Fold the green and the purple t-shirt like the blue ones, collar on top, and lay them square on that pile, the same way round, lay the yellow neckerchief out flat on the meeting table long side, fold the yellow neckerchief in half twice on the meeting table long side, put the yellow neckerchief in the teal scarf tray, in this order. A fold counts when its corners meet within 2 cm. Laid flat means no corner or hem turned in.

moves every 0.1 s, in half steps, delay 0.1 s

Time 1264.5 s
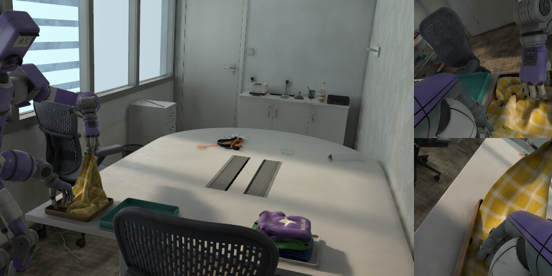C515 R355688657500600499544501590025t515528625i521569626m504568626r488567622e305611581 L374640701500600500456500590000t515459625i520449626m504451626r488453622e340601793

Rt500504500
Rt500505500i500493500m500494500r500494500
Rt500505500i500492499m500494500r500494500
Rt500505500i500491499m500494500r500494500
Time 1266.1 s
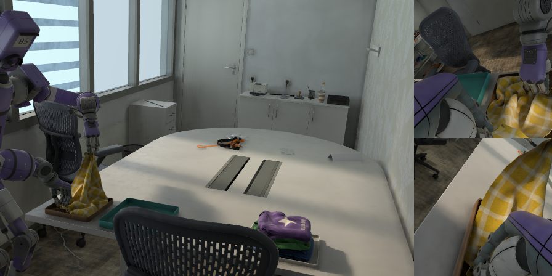C515 R355686656499600498546502589000t517547623i521554624m504549625r487549622e304611580 L375640701500600500456500590000t515459625i520449626m504451626r488453622e340601793

R504462498500512500500t502520490
R504466498500512500500
R504472498501508498500e500486493
R504480498501506498500t502520489
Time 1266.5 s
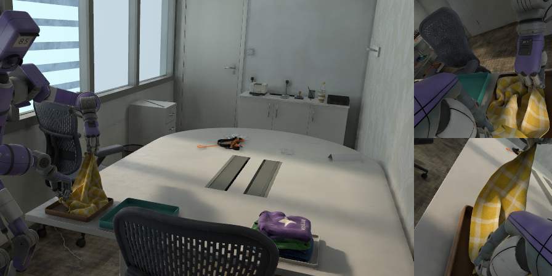C515 R356679656500600499554501584000t516550622i521557625m504547624r487548622e302609578 L375640701500600500456500590000t515459625i520449626m504451626r488453622e340601793

R503490500
hold
hold
hold
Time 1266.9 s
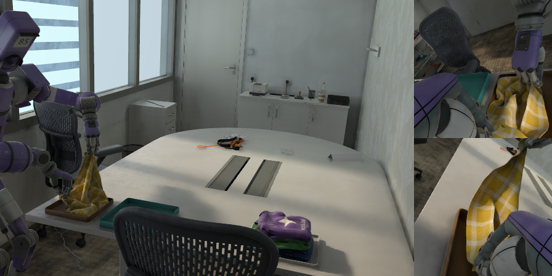C515 R357676656500600500556500583000t516551622i521558625m504547624r487548622e302607577 L375640701500600500456500590000t515459625i520449626m504451626r488453622e340601793

hold
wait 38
R500486490500502500500 L502498501
R502468480501506498500 L504494501498500499500
R502452472504510498500 L507490500497498498500
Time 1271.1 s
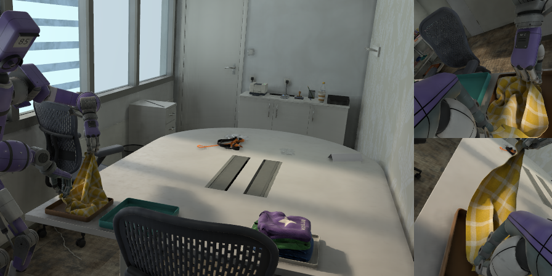C515 R357674654501600500557500582000t516551622i521558625m504547624r487548622e302606576 L375639701500600500456500590000t515459625i520449626m504451626r488453622e340601793

R501442467504514498500 L509488501497498498500
R504436466504514498500 L510484500497498498500
R508432469504514498500 L511480498494498498500
R508432471504514498500 L513478499494498498500
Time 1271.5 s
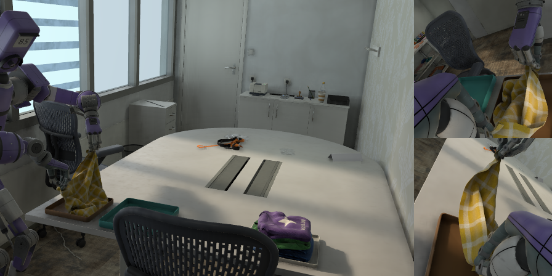C515 R358660647503600503565496576000t516551622i521558625m504547624r487548622e296600571 L377636701502600497455503589000t515459625i520449626m504451626r488453622e339600793

R508434471502514497500 L512476501497498498500
R510434475502514497500 L513474499497498498500e505484503
R513432478505514496500 L513474499495498497500e503486502
R514432480506514495500 L514474500493498495500
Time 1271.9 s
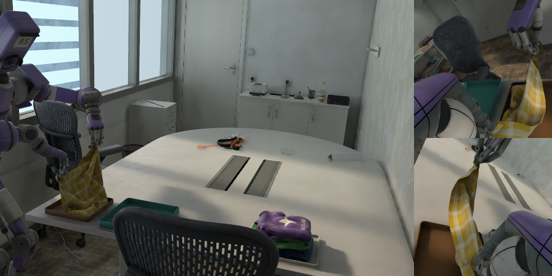C515 R360646642506600505573492568000t516551622i521558625m504547624r487548622e290594568 L380631701504600494453507588000t515459625i520449626m504451626r488453622e340598794

R513432482506514492500e481468489 L514470500489496495500
R513432485507516490500 L514464500489496495500
R516432487507516490500 L517462500490496493500
R522432486507516490500 L520458499489496492500
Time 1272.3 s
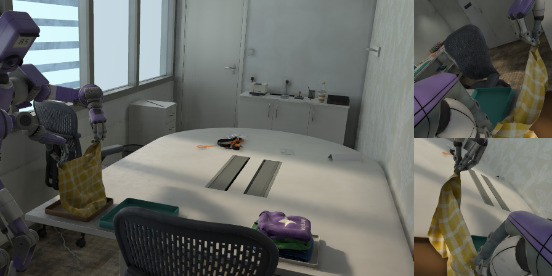C515 R363630638513599509579484559000t516551622i521558625m504546623r487548622e286587565 L383623701508599487452515586000t515459625i520449626m504451626r488453622e339596795

R524434487508514489500 L523456499487496494500
R524432487508514489500 L522450501487496494500
R524432487508516489500 L519446501489496495500
R524432487506516487500 L520446499490496493500
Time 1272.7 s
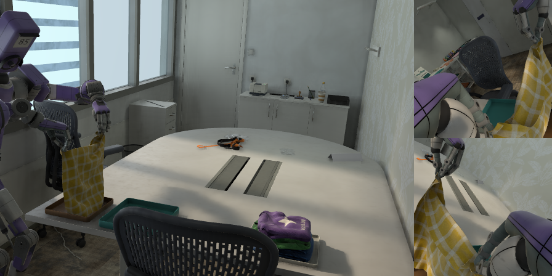C515 R368617635521597512583475550000t516551622i521558625m504546623r487548622e284584565 L388615700513597479450524583000t515459625i521449626m504451626r488453622e339594796

R524432487506512487500 L521446498489496492500
R523430489506510487500 L521442498487494491500
R520432492506508487500e503482500 L521436498487494491500
R519432494506506485500e502478501 L521434498487494491500
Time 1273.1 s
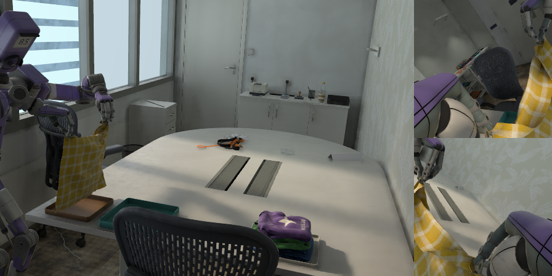C515 R374600633533593515585464539000t516551622i521558625m504546623r487548622e285581565 L393600700520593470449536578000t515459625i521449626m504451626r488453622e340592795

R519436494506506485500 L520434497487494491500
R516444494506506487500 L518442496489494492500
R512460496503504492500 L514456498492496494500
R507478497501500496500 L508474499
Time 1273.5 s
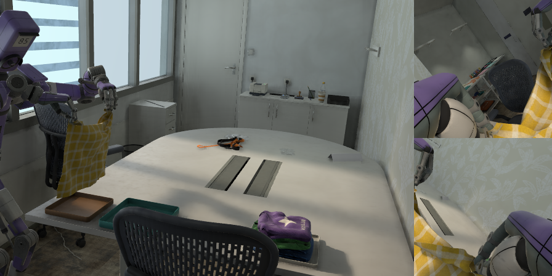C515 R378587631542589517582454534000t516551622i521558625m504546623r487548622e286577565 L397587699527589463448545573000t514459625i521449626m504451626r488453622e343590793

R501492498501500498500
hold
hold
hold
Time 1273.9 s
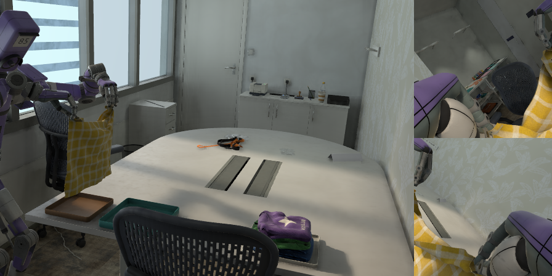C515 R378585631543588518582453533000t516551622i521558625m504546623r487548622e286577565 L398585698527589462448547572000t514459625i521449626m504451626r488453622e344590793

hold
hold
hold
hold
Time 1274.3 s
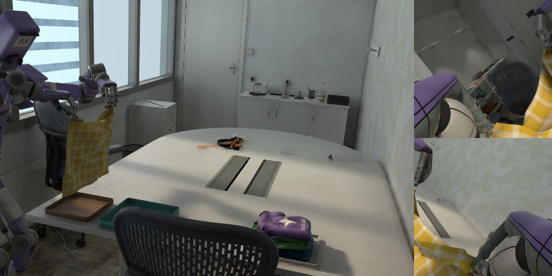C515 R378585631543588518582453533000t516551622i521558625m504546623r487548622e286577565 L398585698527589462448547572000t514459625i521449626m504451626r488453622e344590793

hold
hold
hold
hold
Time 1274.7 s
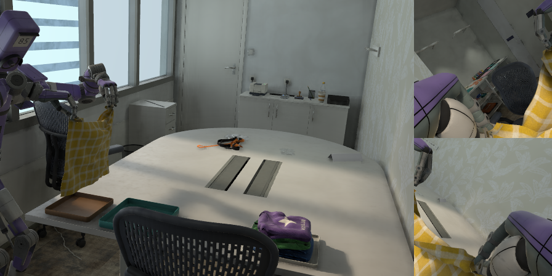C515 R378585631543588518582453533000t516551622i521558625m504546623r487548622e286577565 L398585698527589462448547572000t514459625i521449626m504451626r488453622e344590793

hold
hold
hold
hold
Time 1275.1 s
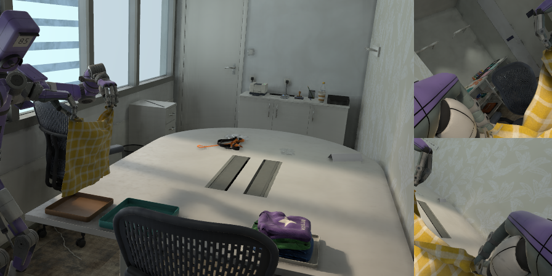C515 R378585631543588518582453533000t516551622i521558625m504546623r487548622e286577565 L398585698527589462448547572000t514459625i521449626m504451626r488453622e344590793

hold
hold
hold
hold
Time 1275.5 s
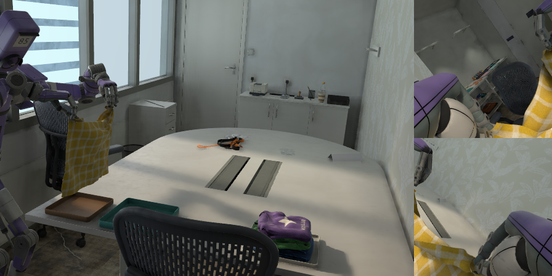C515 R378585631543588518582453533000t516551622i521558625m504546623r487548622e286577565 L398585698527589462448547572000t514459625i521449626m504451626r488453622e344590793

hold
hold
hold
hold
hold
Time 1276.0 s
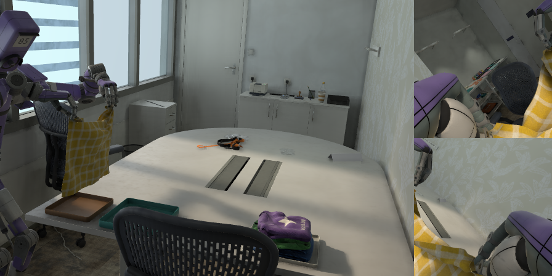C515 R378585631543588518582453533000t516551622i521558625m504546623r487548622e286577565 L398585698527589462448547572000t514459625i521449626m504451626r488453622e344590793

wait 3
B500502500
B500505500
R500500503 B501509500
B501512500
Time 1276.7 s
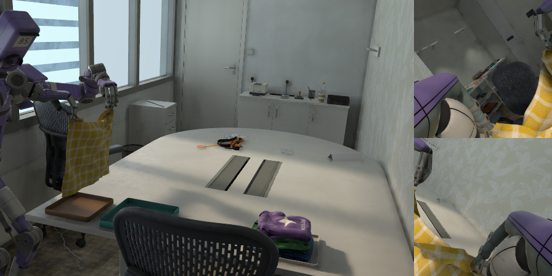C515 R378585631543588518582453533000t516551622i521558625m504546623r487548622e286577566 L398585699528589463448546572000t514459625i521449626m504451626r488453622e344590794

B501514500
B502516499
B502519499
B502522500
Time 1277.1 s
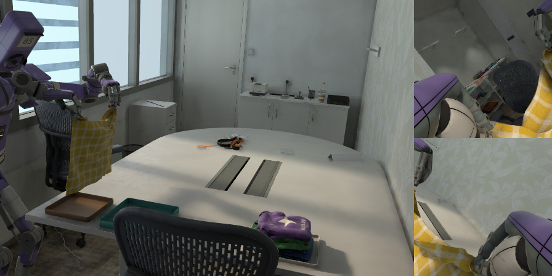C515 R380585637543588518582453533000t516551622i521558625m504546623r487548622e288577572 L400585704527589462448546572000t514459625i521449626m504451626r488453622e346590799

B502525500
B502526499
B502528499
B502530500
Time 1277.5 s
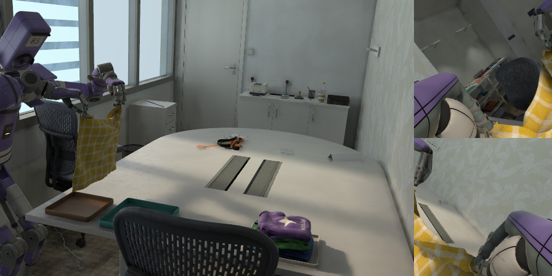C515 R384585648543588517582453533000t516551622i521558625m504546623r487548622e292577581 L404585715527589462448547572000t514459625i521449626m504451626r488453622e350590809

B503532500
B503533499
B503535499
B503536499
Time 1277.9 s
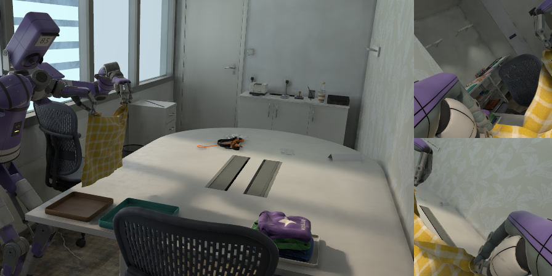C515 R389585660543588517582453533000t516551622i521558625m504546623r487548622e296577594 L409585727527589462449547572000t514459625i521449626m504451626r488453622e355590822

B503538499
B503539499
B503539500
B503539500
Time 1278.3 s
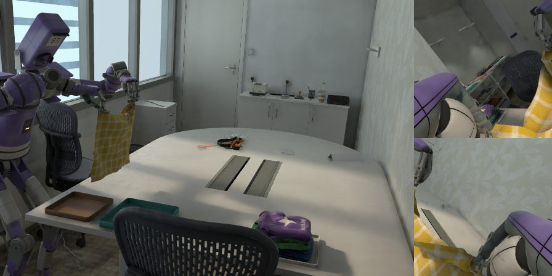C515 R395585676544588517582453533000t516551622i521558625m504546623r487548622e302577610 L414585743527589462449546572000t514459625i521449626m504451626r488453622e361590837

B503538499
B504539499
B504538499
B503539499
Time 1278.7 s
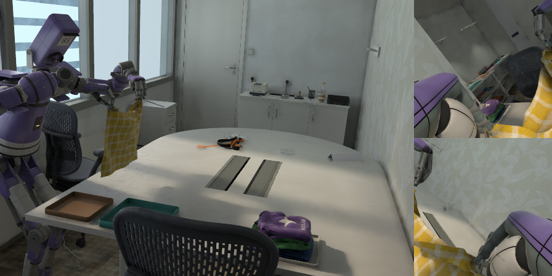C515 R400585692544588517582453532000t516551622i521558625m504546623r487548622e307577626 L420585758527589462449547572000t514459625i521449626m504451626r488453622e367590853

B503537499
B503537500
B503536500
B503534499
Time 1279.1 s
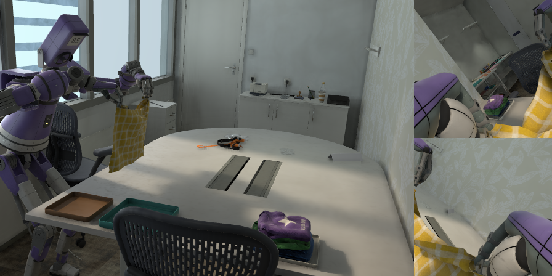C515 R406585707544588517582453532000t516551622i521558625m504546623r487548622e313577642 L426585774527589462449547572000t514459625i521449626m504451626r488453622e373590869

B503533499
B502532499
B502529500
B502528500
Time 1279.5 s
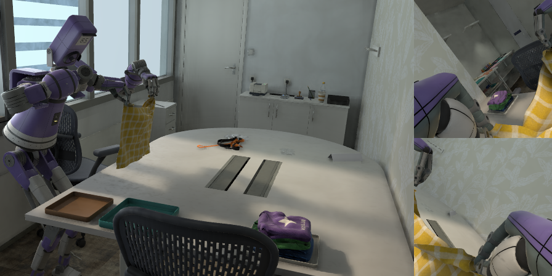C515 R411585721544588517582453532000t516551622i521558625m504546623r487548622e318577656 L432585788527589462449547573000t514459625i521449626m504451626r488453622e379590882

B502526499
L500500500 B502524499
B502521500
B502518500
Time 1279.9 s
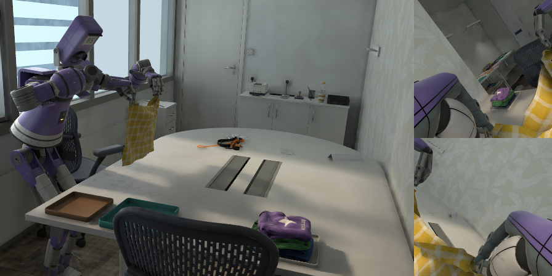C515 R415585732544588517582453532000t516551622i521558625m504546623r487548622e322577666 L436585798527589462449547573000t514459625i521449626m504451626r488453622e383590893

B501515500
B501513500
B501511499
B501508499
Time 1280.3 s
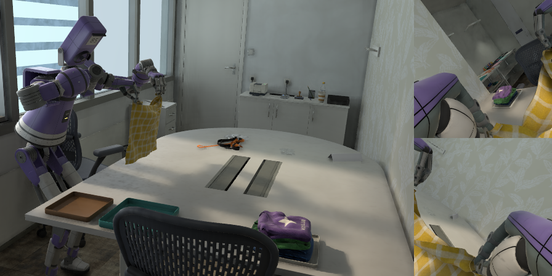C515 R418585738544588517582453532000t516551622i521558625m504546623r487548622e324577673 L438585805527589462449547573000t514459625i521449626m504451626r488453622e385590900

B500504500
hold
hold
hold
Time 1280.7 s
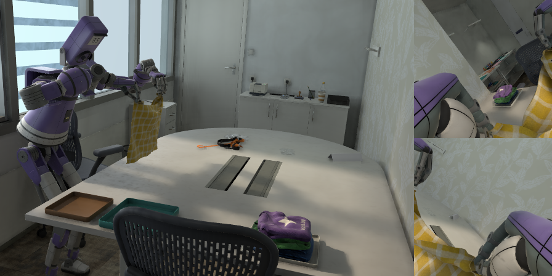C515 R419585740544588517582453532000t516551622i521558625m504546623r487548622e325577675 L439585807527589462449547573000t514459625i521449626m504451626r488453622e386590902

hold
hold
hold
hold
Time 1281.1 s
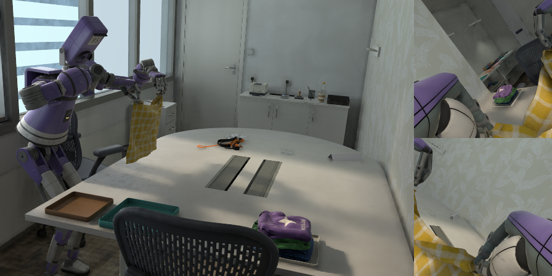C515 R418585740544588517582453532000t516551622i521558625m504546623r487548622e325577675 L439585807527589462449547573000t514459625i521449626m504451626r488453622e386590902

hold
hold
hold
hold
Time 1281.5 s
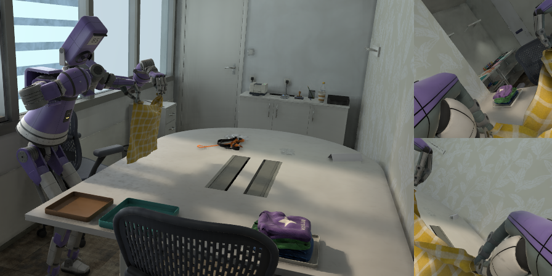C515 R418585740544588517582453532000t516551622i521558625m504546623r487548622e325577675 L439585807527589462449547573000t514459625i521449626m504451626r488453622e386590902

hold
hold
hold
hold
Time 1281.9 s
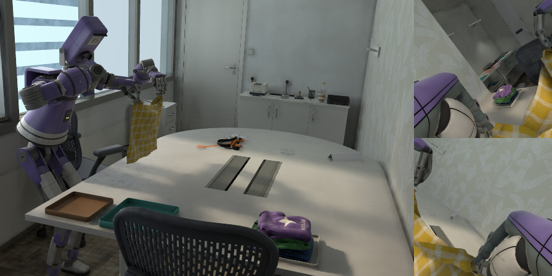C515 R418585740544588517582453532000t516551622i521558625m504546623r487548622e325577675 L439585807527589462449547573000t514459625i521449626m504451626r488453622e386590902

hold
hold
hold
R515502493 L515502493
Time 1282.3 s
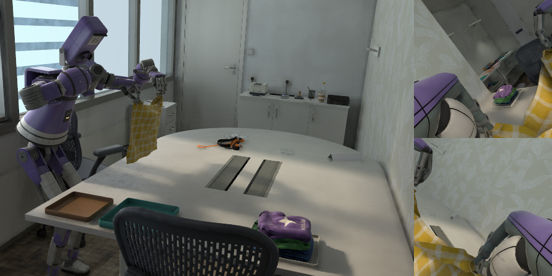C515 R418585740544588517582453532000t516551622i521558625m504546623r487548622e325577675 L439585807527589462449547573000t514459625i521449626m504451626r488453622e386590902

R533504484501500498500 L531504488498498499500
R552506478502500497500 L549506483497496498500
R561506472501502496500 L560506481
R565506470501502496500 L565508480497498498500
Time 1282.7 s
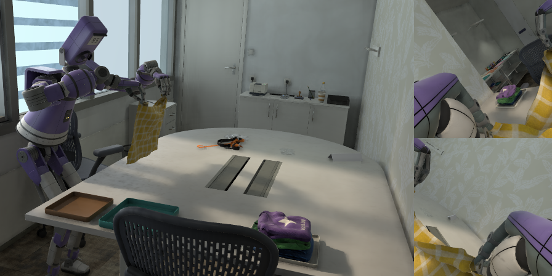C515 R425585737545588518582452532000t516551622i521558625m504546623r487548622e328578676 L445585804528588461449548571000t514459625i521449626m504451626r488453622e390592898

R565508470501502496500 L567510481495496497500
R565510470501502496500 L569508482496496495500
R564510472501502496500e532504513 L566510483498496496500
R564512472502502497500e534504514 L566512483497496498500
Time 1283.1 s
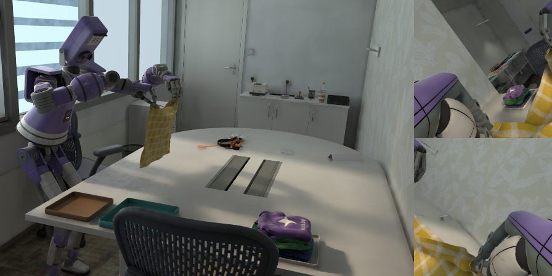C515 R441587730547586518581449530000t516551622i521558625m504546623r487548622e336580678 L462587799530586460448550569000t514459625i521449626m504451626r488453622e396595889

R563510473502500494500e537504517 L567512481495496497500
R563512476501502496500 L567512481495496497500
R565510475501504496500 L566508483498496496500
R566514476 L568512484498496496500
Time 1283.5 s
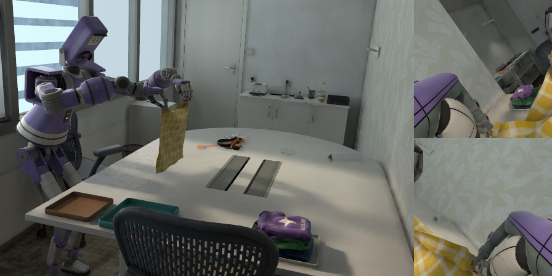C515 R455590724550585518580447529000t516551622i521558625m504546623r487548622e344581682 L476590795533585458447553566000t514459625i521449626m504451626r488453622e402597880

R565514477501502496500 L568514484
R565518477501504496500 L568516487497496498500
R563522476 L567516489
R554516482500504497500 L556512490
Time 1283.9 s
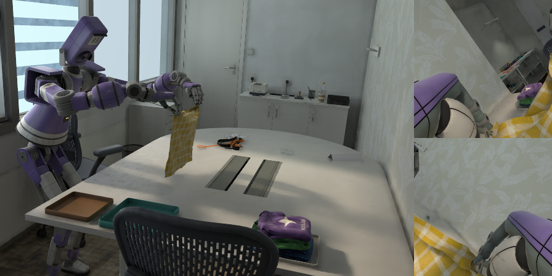C515 R468593719552584518579445527000t516551622i521558625m504546623r487548622e354584689 L490593792534584458447555565000t514459625i521449626m504451626r488453621e407596868

R540510489 L541510494500496497500
R519504494501502498500 L521506498
hold
R500500500
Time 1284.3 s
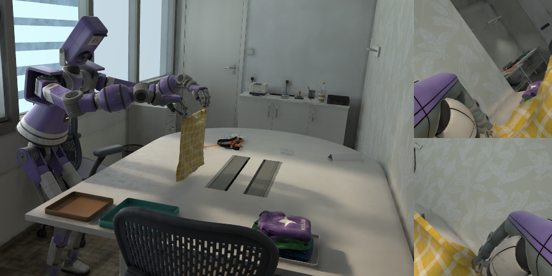C515 R477596716553583518579444526000t516551622i521558625m504546623r487548622e361585695 L499596790536583458446555564000t514459625i521449626m504451626r488453622e409595860

hold
hold
hold
hold
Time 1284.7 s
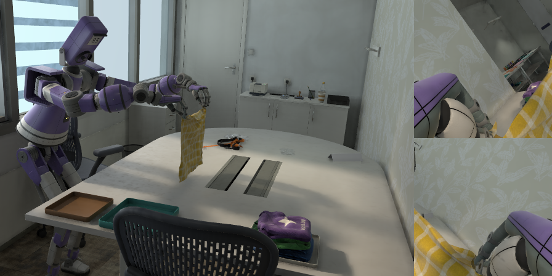C515 R477596716553583518579444526000t516551622i521558625m504546623r487548622e361585695 L499595790536583458446556563000t514459625i521449626m504451626r488453622e409595860

hold
hold
hold
hold
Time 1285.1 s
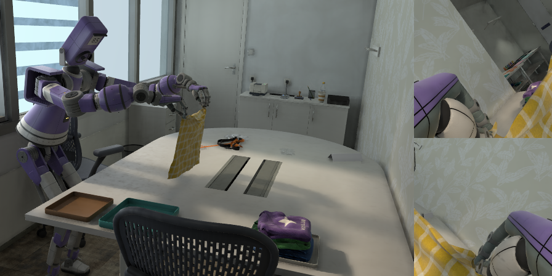C515 R477596716553583518579444526000t516551622i521558625m504546623r487548622e361585695 L499595790536583458446556563000t514459625i521449626m504451626r488453621e409595860

hold
hold
hold
hold
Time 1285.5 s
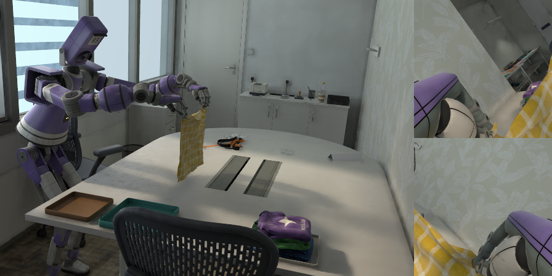C515 R477596716553583518579444526000t516551622i521558625m504546623r487548622e361585695 L499595790536583458446556563000t514459625i521449626m504451626r488453621e409595860

hold
hold
hold
hold
